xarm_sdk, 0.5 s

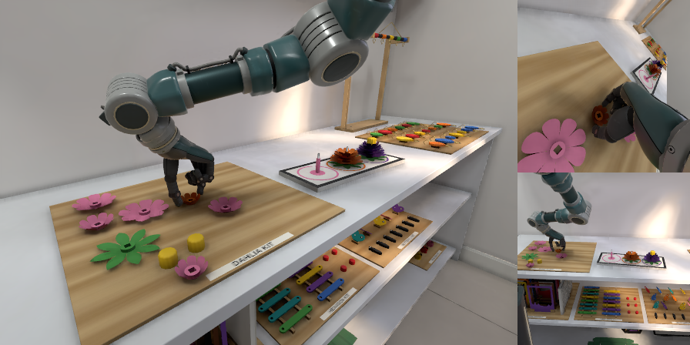R 513 -174 27, 0 0 -100, 5 -100 0, 28, tips 15 17 125, 15 77 125, 6 44 75, -10 40 66, -22 39 60. Base. Camera 100 158 261, 54 -77 -35, -82 -57 -2
arm.set_servo_cartesian([512.9, -174.4, 27.1, 179.9, -0.1, 2.9])
arm.set_gripper_position(251)
arm.move_thumb(14.9, 16.8, 124.6)
arm.move_index(15.3, 76.7, 125.3)
arm.move_middle(6.2, 43.6, 74.7)
arm.move_ring(-9.6, 40.4, 66.2)
arm.move_little(-21.7, 38.6, 59.6)
base.move(0.0, 0.0, 0.0)

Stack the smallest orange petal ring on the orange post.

arm.set_servo_cartesian([513.0, -173.9, 23.8, 179.9, -0.1, 2.9])
arm.set_gripper_position(255)
arm.move_thumb(14.7, 16.4, 124.7)
arm.move_index(14.9, 76.8, 125.6)
arm.move_middle(6.2, 43.6, 74.3)
arm.move_ring(-9.7, 39.7, 65.7)
arm.move_little(-21.5, 38.5, 59.6)
